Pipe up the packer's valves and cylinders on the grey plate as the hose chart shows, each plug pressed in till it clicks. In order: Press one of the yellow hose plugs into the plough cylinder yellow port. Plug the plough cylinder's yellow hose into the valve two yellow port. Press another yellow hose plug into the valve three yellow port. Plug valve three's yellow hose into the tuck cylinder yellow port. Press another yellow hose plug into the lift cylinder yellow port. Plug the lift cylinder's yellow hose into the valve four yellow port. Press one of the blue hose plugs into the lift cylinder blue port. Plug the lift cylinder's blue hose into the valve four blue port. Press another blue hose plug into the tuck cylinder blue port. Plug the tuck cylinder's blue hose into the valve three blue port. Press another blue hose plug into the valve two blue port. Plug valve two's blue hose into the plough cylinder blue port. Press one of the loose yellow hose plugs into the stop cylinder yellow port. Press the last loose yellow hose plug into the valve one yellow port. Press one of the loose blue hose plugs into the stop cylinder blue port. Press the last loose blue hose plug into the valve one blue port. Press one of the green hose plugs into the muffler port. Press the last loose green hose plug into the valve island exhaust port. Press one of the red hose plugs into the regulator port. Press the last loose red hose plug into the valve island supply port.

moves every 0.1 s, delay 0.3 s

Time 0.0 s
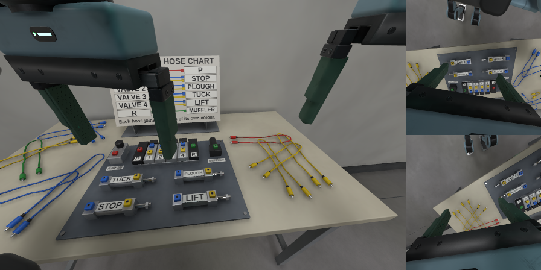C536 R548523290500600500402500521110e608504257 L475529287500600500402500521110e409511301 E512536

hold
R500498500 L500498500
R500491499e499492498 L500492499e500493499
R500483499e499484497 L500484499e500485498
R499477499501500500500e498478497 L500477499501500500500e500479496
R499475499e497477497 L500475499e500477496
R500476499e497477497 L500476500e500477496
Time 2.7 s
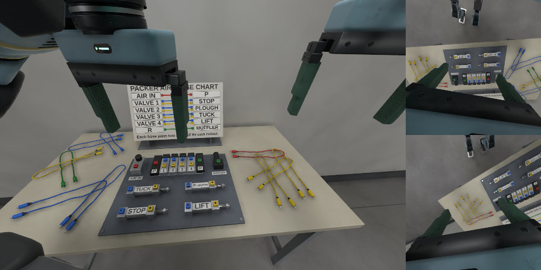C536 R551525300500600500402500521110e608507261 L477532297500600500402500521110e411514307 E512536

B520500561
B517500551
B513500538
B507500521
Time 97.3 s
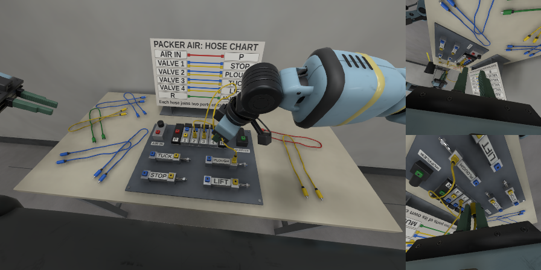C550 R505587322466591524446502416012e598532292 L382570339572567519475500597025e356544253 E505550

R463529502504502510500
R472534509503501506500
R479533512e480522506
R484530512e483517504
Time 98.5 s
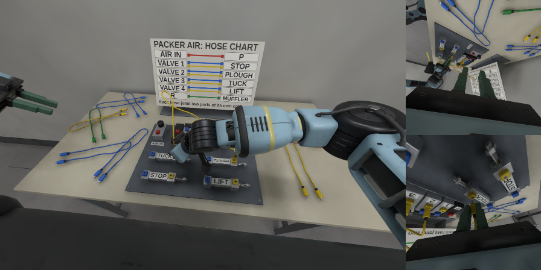C550 R474610325451581533443499418012e577551300 L382570339572567519475500597025e356543253 E505550

hold
hold
hold
hold
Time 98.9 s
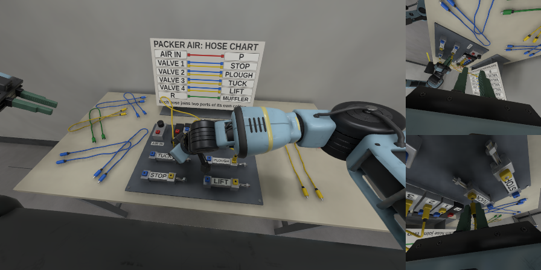C550 R474611325451581533443499418012e576552300 L382569338572567519475500597025e356544253 E505550

hold
hold
hold
hold
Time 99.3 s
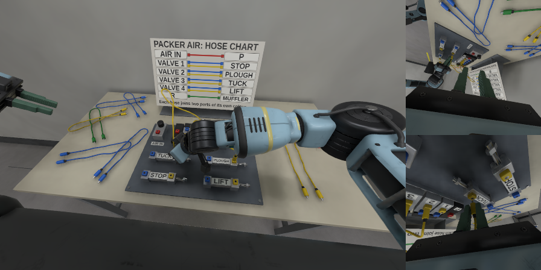C550 R474611325451581533443499418012e576552300 L382569338572567519475500597025e356544253 E505550

hold
R500501500
R499503499501500500500
R499505499
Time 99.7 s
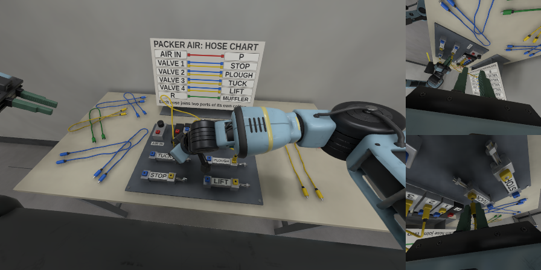C550 R474611325451581533443499418012e576552300 L382569338572567519475500597025e356544253 E505550

R500507500501500500500
R500509500
R500510500
R500512500
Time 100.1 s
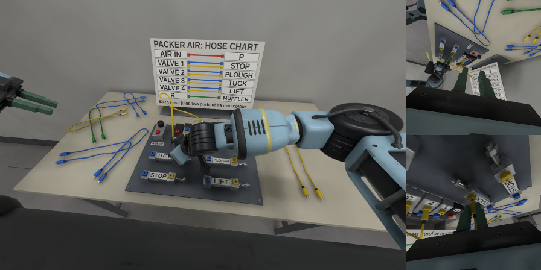C550 R474613325451580534443500418012e576553300 L382569339572567519475500597025e356544253 E505550

R500515500
hold
hold
R500507500
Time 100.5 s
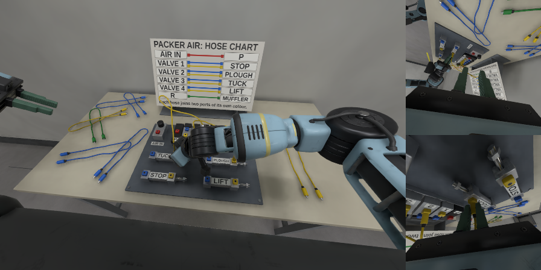C550 R473615325450579535443500418012e576555300 L382569339572567519475500597025e356544253 E505550

R500503500
R500501500
R500499500
hold
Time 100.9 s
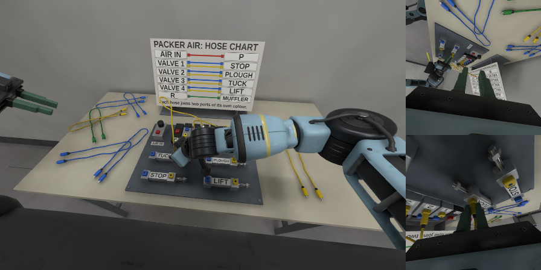C550 R474615325450580535443500418012e576556299 L382570338572567519475500597025e356544253 E505550

hold
R500500500
R500501500500500500517
hold
hold
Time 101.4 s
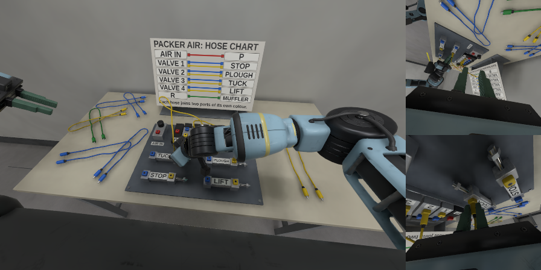C550 R474615325451580534443500418012e576555299 L382569338572567519475500597025e356544253 E505550

hold
R501499499
R505493496
R510484493e511487499
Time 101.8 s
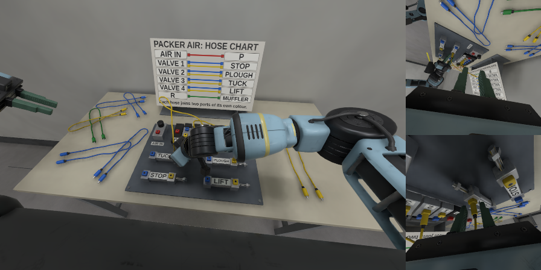C550 R474615325451580534442500418029e576555299 L382569338572567519475500597025e356544253 E505550

R515475489e517481498
R520468486e523478496
R527465483499502499500e526475494
R534466483497503497500
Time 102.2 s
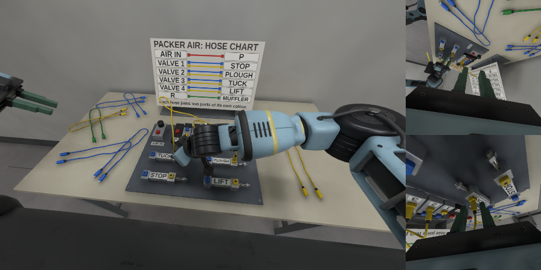C550 R477610323451580534443500418029e578553299 L382570339572567519475500597025e356544253 E505550

R542476484494506493500
R549486487492509490496
R551495490491510489500e527481487
R551501492490511489500e526484486
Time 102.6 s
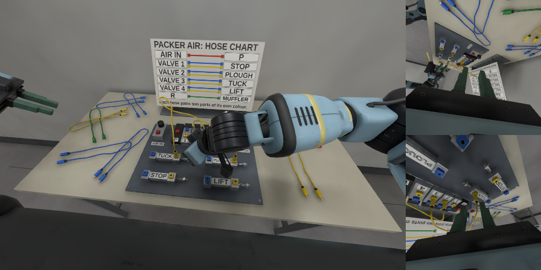C550 R490596316455583534439499420029e590543297 L382570339572567519475500597025e357544253 E505550

R548504492489512489500
R545504492488512490500
R543505491487512490500
R542503492487511490500
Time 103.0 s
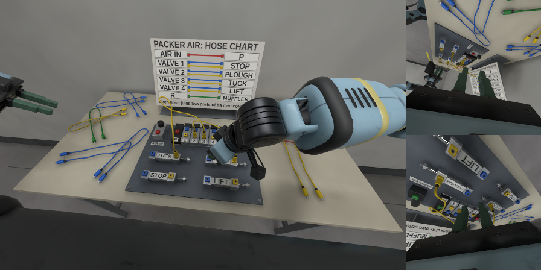C550 R512594312473592528428500431025e602535291 L382570339572567519475500597025e356544253 E505550

R540502492487511491500e514495489
R539502492487512492500e513496489
R538503492487512492500e513497489
R537503491487511493500
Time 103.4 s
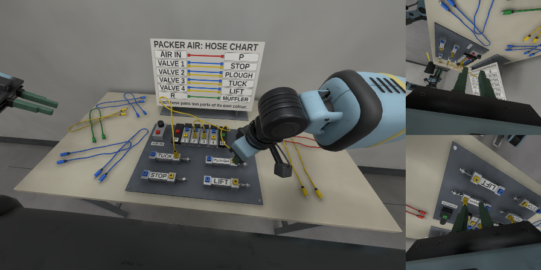C550 R530595308491599513417499445025e610533286 L382570339572567519475500597025e356544253 E505550

R537502492486511494500
R537502491486511494500
R537501491486511494500
R537501491485511495500
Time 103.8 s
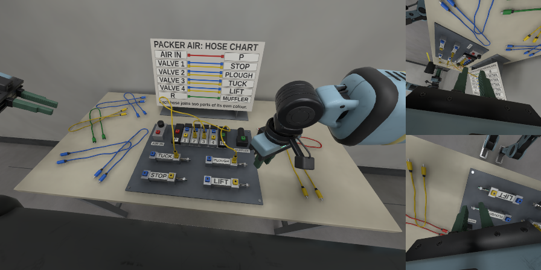C550 R547596304502600494408499460025e616532280 L382570339572567519475500597025e357544253 E505550

R537501491485511496500e512502487
R538501491486511497500
R540500491486511497500
R541504490485512498500
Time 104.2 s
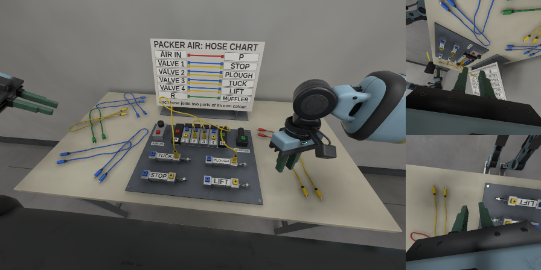C550 R564597300506595471403499477025e623534274 L382570339572567519475500597025e357544253 E505550

R540512491485511499500
R537522492486511499500
R526530494488509499500e503514497
R515534496490507500500e498514504
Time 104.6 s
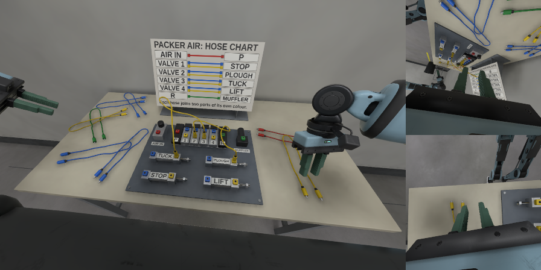C550 R581598297502587450400499494025e629536267 L382570339572567519475500597025e357544253 E505550

R508531497494504500500e497513505
R505525499497502500500
R502518499
R501513499
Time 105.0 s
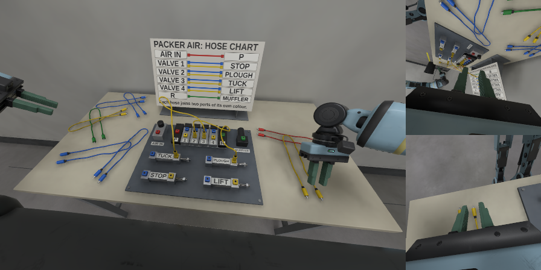C550 R591611294495576435400500507025e630542266 L382570339572567519475500597025e356543253 E505550

R500506500
hold
hold
hold
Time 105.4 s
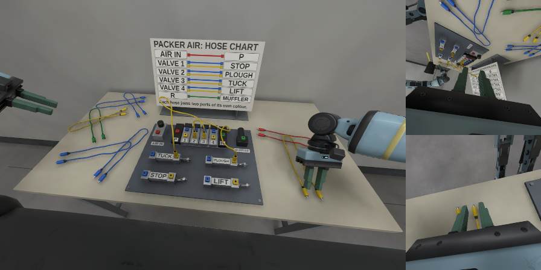C550 R592618293494575434400500508025e629546267 L382569339572567519475500597025e356544253 E505550

R501504501
R502510500500499500500
R502518500500498500500
R502523500500497500500
R501519499
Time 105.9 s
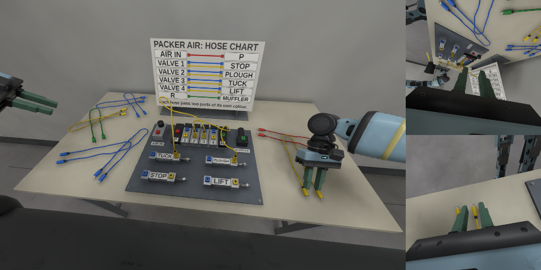C550 R592619293495575435400500508025e629547267 L382570339572567519475500597025e356544253 E505550

R500512499
R500507500
R500504500
R500502500
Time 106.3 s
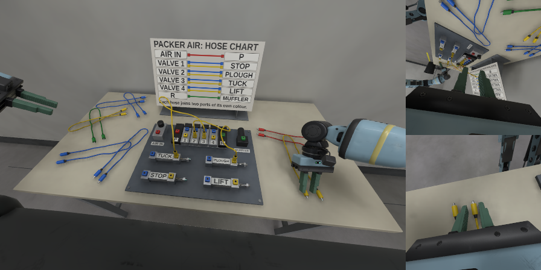C550 R593627293497575434400500505025e628551269 L382570339572567519475500597025e356544253 E505550

hold
R500501500500500500475
hold
hold
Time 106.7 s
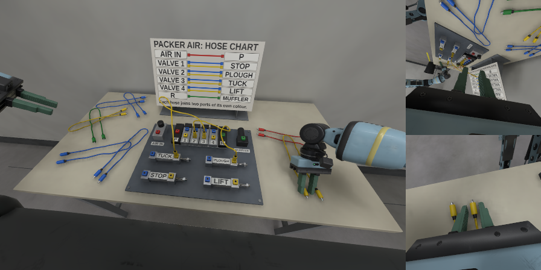C550 R593629293497575434400500505025e627552269 L382570339572567519475500597025e356544253 E505550

hold
hold
hold
R500491501
R501481503e502488499
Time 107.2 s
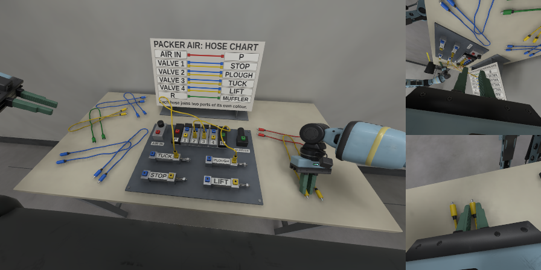C550 R593629293497575434400500505013e627552269 L382570339572567519475500597025e356544253 E505550

R503471510502500500500
R505465516503500499500
R507460522505500499500
R509457527508500500500
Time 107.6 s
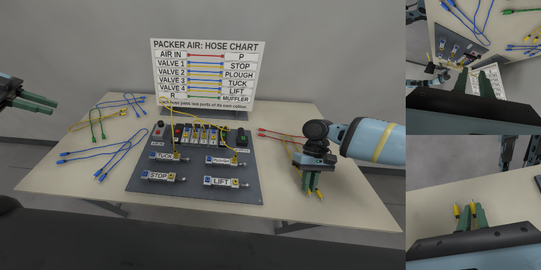C550 R594622295497576435400500505013e628548269 L382570339572567519475500597025e356544253 E505550

R509456529511500500500
R509456530513500499500e500477498
R509457530514500499500e499477499
R509457531514500499500e499479497
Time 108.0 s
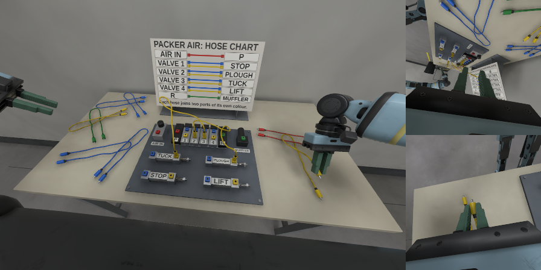C550 R597606305497582443400500505013e629542268 L382570339572567519475500597025e356544253 E505550

R509458530515500499500
R509456531517500499500
R508455527517500499500
R507452525518500498500
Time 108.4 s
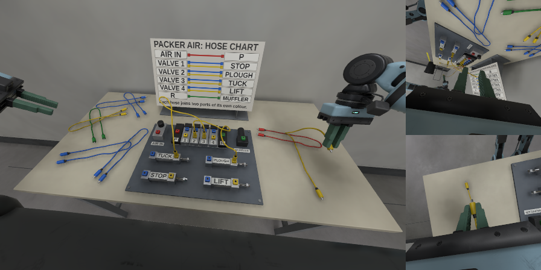C550 R601587318498592462400500505013e629533267 L382570339572567519475500597025e357544253 E505550

R506451521518500498500e501481490
R505450519518500499500e501481489
R503449516519500499500e501482490
R502448513519500499500e502484488
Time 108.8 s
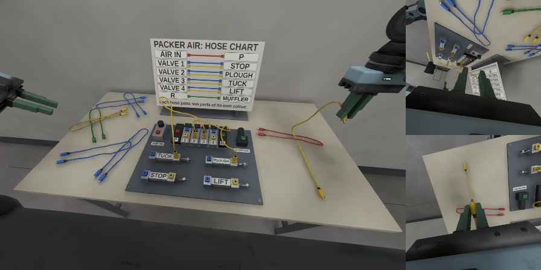C550 R604566330500599487400500505013e628525265 L382570339572567519475500597025e356544253 E505550

R502447512519500499500e501484489
R502447512518500499500e499485491
R502447512518500499500e498486493
R502447511518500499500e497485494
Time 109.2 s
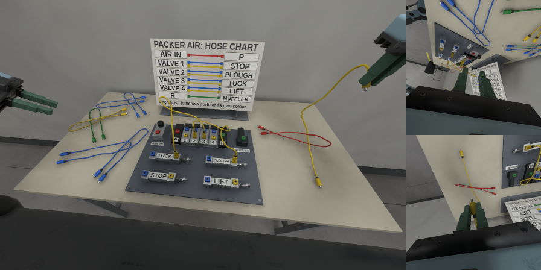C550 R605543337501599516400500505013e629517261 L382570339572567519475500597025e356544253 E505550

R502445511518500499500
R503445511517500499500
R503445512517500499500
R503445512516500499500e490482499
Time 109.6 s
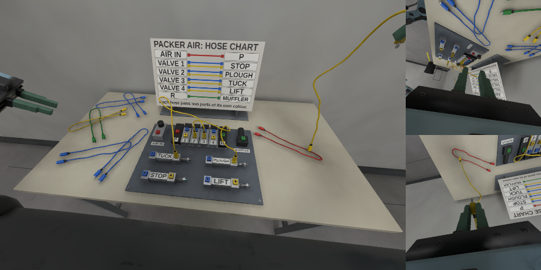C550 R606520342502591541400500505013e628511257 L382570339572567519475500597025e356544253 E505550

R503445511514500499500
R502444509513500499500e484484507
R501450508512500499500
R501458507509500499500
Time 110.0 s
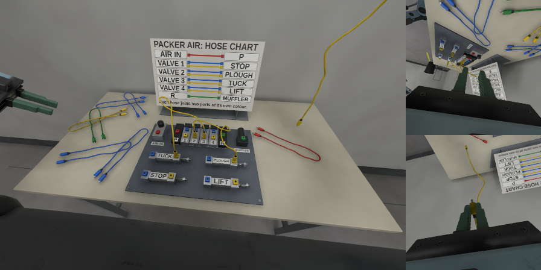C550 R608495347503579562400500505013e624504257 L382570339572567519475500597025e356544253 E505550

R501466506507500499500
R500474504505500499500
R501482503504501500500
R501487503
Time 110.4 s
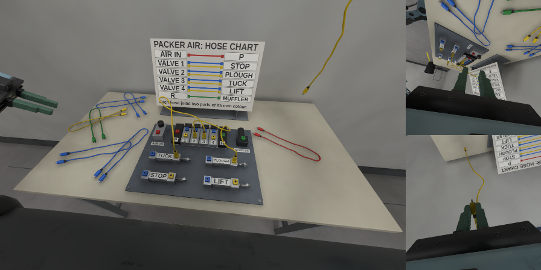C550 R608475350503568573400500504013e617496260 L382570339572567519475500597025e356544253 E505550

R500494502501500500500
hold
hold
hold
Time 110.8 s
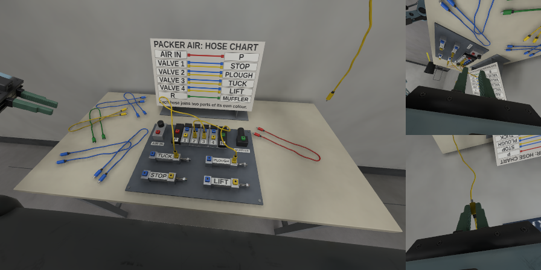C550 R609467352504565576400500505013e611492261 L382570339572567519475500597025e356544253 E505550

hold
hold
hold
hold
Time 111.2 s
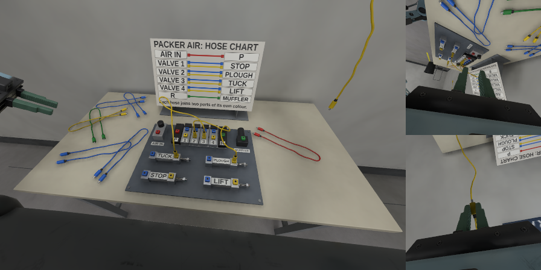C550 R608467352504565576400500505013e611492261 L382570339572567519475500597025e356544253 E505550

hold
hold
hold
hold
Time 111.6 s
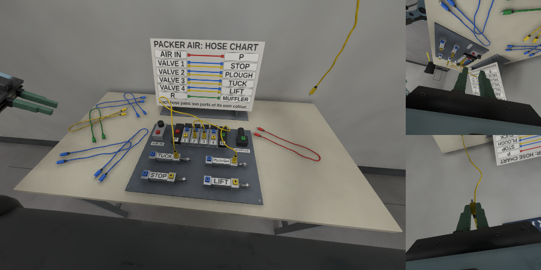C550 R608467352504565576400500505013e611492261 L382570339572567519475500597025e356544253 E505550

hold
hold
hold
hold
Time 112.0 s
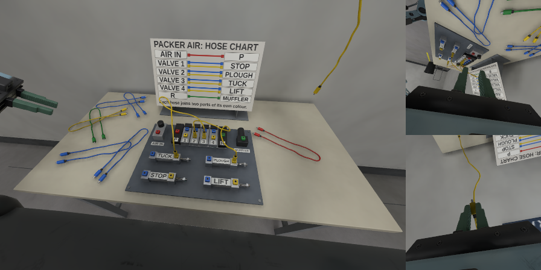C550 R608467352504565576400500505013e611492261 L382570339572567519475500597025e356544253 E505550

hold
hold
hold
hold
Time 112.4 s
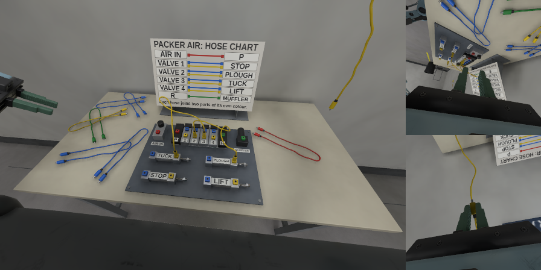C550 R608467352504565576400500505013e611492261 L382570339572567519475500597025e356544253 E505550

hold
hold
hold
hold
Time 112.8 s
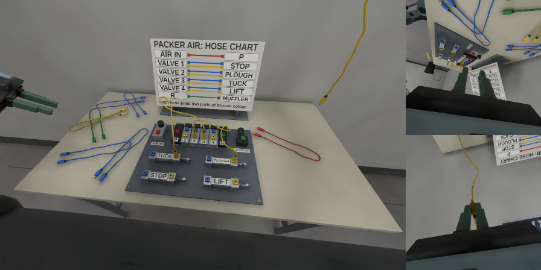C550 R608467352504565576400500505013e611492261 L382570339572567519475500597025e356544253 E505550

hold
hold
hold
hold
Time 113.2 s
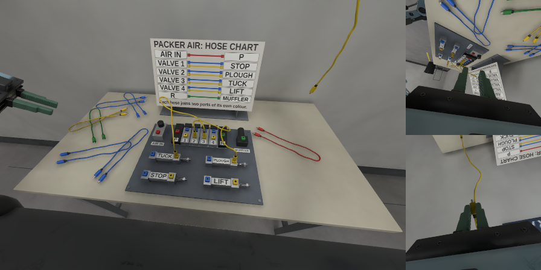C550 R608467352504565576400500505013e611492261 L382570339572567519475500597025e356544253 E505550

hold
hold
hold
hold
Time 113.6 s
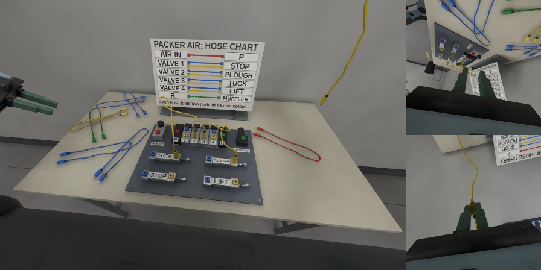C550 R608467352504565576400500505013e611492261 L382570339572567519475500597025e356544253 E505550

hold
hold
hold
hold
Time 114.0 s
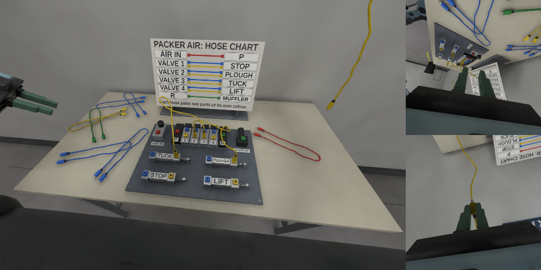C550 R608467352504565576400500505013e611492261 L382570339572567519475500597025e356544253 E505550

hold
hold
hold
hold
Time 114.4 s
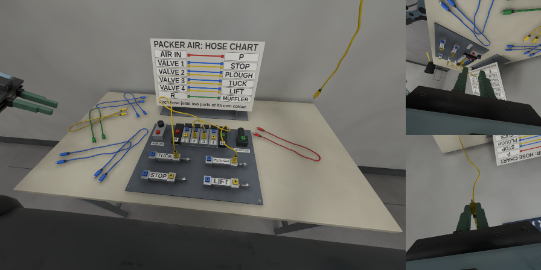C550 R608467352504565576400500505013e611492261 L382570339572567519475500597025e356544253 E505550

hold
hold
hold
hold
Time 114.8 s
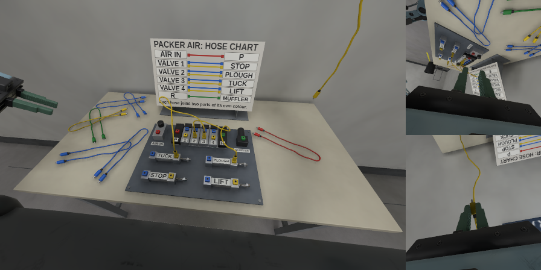C550 R608467352504565576400500505013e611492261 L382570339572567519475500597025e356544253 E505550

hold
hold
hold
hold
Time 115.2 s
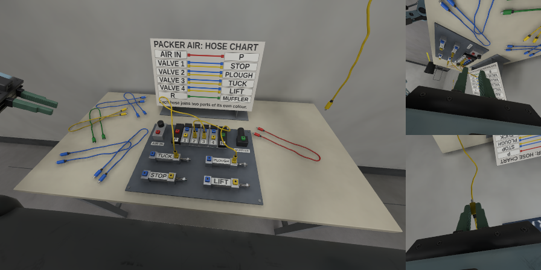C550 R608467352504565576400500505013e611492261 L382570339572567519475500597025e356544253 E505550

hold
hold
hold
hold
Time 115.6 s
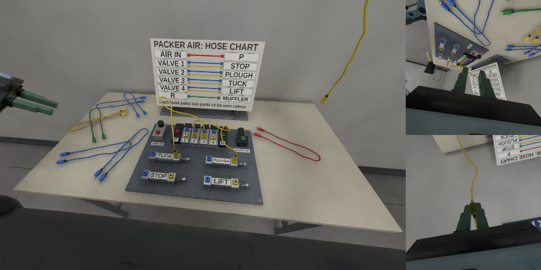C550 R608467352504565576400500505013e611492261 L382570339572567519475500597025e356544253 E505550

hold
hold
hold
hold
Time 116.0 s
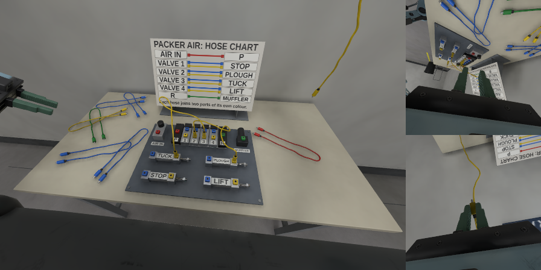C550 R608467352504565576400500505013e611492261 L382570339572567519475500597025e356544253 E505550

hold
hold
hold
hold
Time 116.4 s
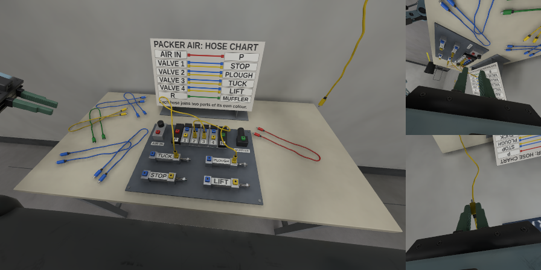C550 R608467352504565576400500505013e611492261 L382570339572567519475500597025e356544253 E505550

hold
R500501500
R500508499
R501518499e517517499
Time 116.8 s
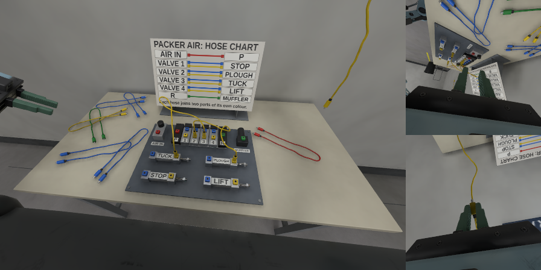C550 R608467352504565576400500505013e611492261 L382570339572567519475500597025e356544253 E505550

R502530499
R502539499
R503545498
R504548497
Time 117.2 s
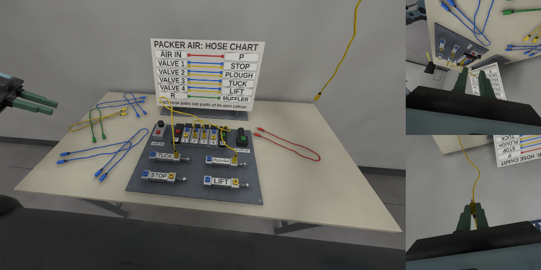C550 R609473351504564576400500505013e615496261 L382570339572567519475500597025e357544253 E505550

R503551496e525530484
R502550496e522527481
R501545497
R501540498
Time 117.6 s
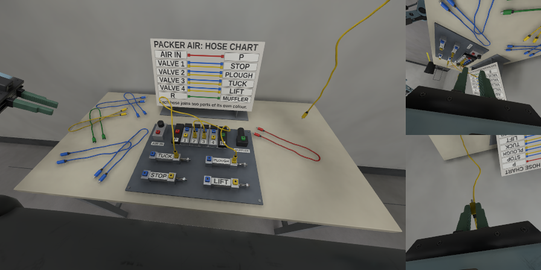C550 R610493350504564577400500505013e627509257 L382570339572567519475500597025e357544253 E505550

R501534499
R501527499
R500521499
R500518499
